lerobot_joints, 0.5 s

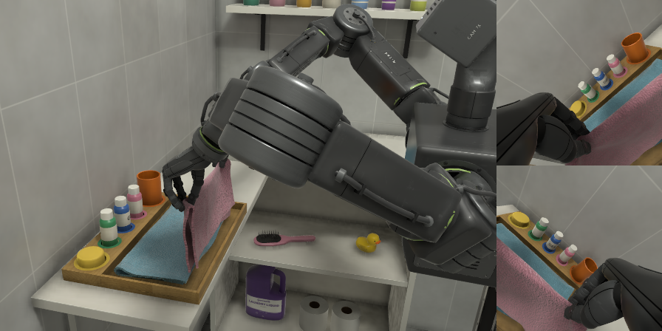R joints 132 30 -122 113 82 -59 81, 513 -71 161, 0 0 -100, 100 7 0, 1, tips 14 29 105, 16 43 106, 3 41 104, -11 38 103, -24 40 91. L joints 132 38 -120 119 80 -67 86, 501 119 161, 0 0 -100, -100 -7 0, 1, tips 10 -30 105, 18 -43 106, 4 -44 106, -11 -38 103, -24 -40 92. Torso joints 643. Base. Camera 181 783 538, 27 -88 -39, -95 -30 2
{"right_j1.pos": 132.4, "right_j2.pos": 29.7, "right_j3.pos": -121.8, "right_j4.pos": 113.5, "right_j5.pos": 82.3, "right_j6.pos": -59.0, "right_j7.pos": 81.3, "right_grip.pos": 1, "right_thumb_x.pos": 14.2, "right_thumb_y.pos": 28.6, "right_thumb_z.pos": 105.4, "right_index_x.pos": 16.4, "right_index_y.pos": 42.8, "right_index_z.pos": 105.5, "right_middle_x.pos": 3.5, "right_middle_y.pos": 41.5, "right_middle_z.pos": 104.4, "right_ring_x.pos": -10.7, "right_ring_y.pos": 38.2, "right_ring_z.pos": 102.6, "right_little_x.pos": -23.5, "right_little_y.pos": 39.6, "right_little_z.pos": 91.3, "left_j1.pos": 132.0, "left_j2.pos": 37.7, "left_j3.pos": -120.4, "left_j4.pos": 118.7, "left_j5.pos": 79.7, "left_j6.pos": -66.7, "left_j7.pos": 85.6, "left_grip.pos": 1, "left_thumb_x.pos": 10.2, "left_thumb_y.pos": -30.4, "left_thumb_z.pos": 104.9, "left_index_x.pos": 17.9, "left_index_y.pos": -43.3, "left_index_z.pos": 105.7, "left_middle_x.pos": 3.7, "left_middle_y.pos": -44.0, "left_middle_z.pos": 105.8, "left_ring_x.pos": -10.7, "left_ring_y.pos": -38.1, "left_ring_z.pos": 102.6, "left_little_x.pos": -23.6, "left_little_y.pos": -40.3, "left_little_z.pos": 91.9, "t1.pos": 643.2, "forward.pos": 0.0, "left.pos": 0.0, "turn_left.pos": 0.0}

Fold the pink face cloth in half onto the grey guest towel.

{"right_j1.pos": 122.6, "right_j2.pos": 25.2, "right_j3.pos": -126.0, "right_j4.pos": 104.2, "right_j5.pos": 74.7, "right_j6.pos": -52.7, "right_j7.pos": 82.2, "right_grip.pos": 0, "right_thumb_x.pos": 14.0, "right_thumb_y.pos": 46.0, "right_thumb_z.pos": 99.4, "right_index_x.pos": 16.3, "right_index_y.pos": 32.1, "right_index_z.pos": 101.3, "right_middle_x.pos": 4.0, "right_middle_y.pos": 40.0, "right_middle_z.pos": 102.9, "right_ring_x.pos": -10.7, "right_ring_y.pos": 38.1, "right_ring_z.pos": 102.5, "right_little_x.pos": -23.4, "right_little_y.pos": 39.5, "right_little_z.pos": 91.2, "left_j1.pos": 122.2, "left_j2.pos": 33.6, "left_j3.pos": -124.6, "left_j4.pos": 109.9, "left_j5.pos": 71.0, "left_j6.pos": -59.1, "left_j7.pos": 86.2, "left_grip.pos": 0, "left_thumb_x.pos": 14.5, "left_thumb_y.pos": -46.6, "left_thumb_z.pos": 99.3, "left_index_x.pos": 17.0, "left_index_y.pos": -35.9, "left_index_z.pos": 102.8, "left_middle_x.pos": 4.0, "left_middle_y.pos": -39.1, "left_middle_z.pos": 103.8, "left_ring_x.pos": -10.6, "left_ring_y.pos": -38.6, "left_ring_z.pos": 102.4, "left_little_x.pos": -23.5, "left_little_y.pos": -40.5, "left_little_z.pos": 91.9, "t1.pos": 643.2, "forward.pos": -0.1, "left.pos": 0.0, "turn_left.pos": 0.0}
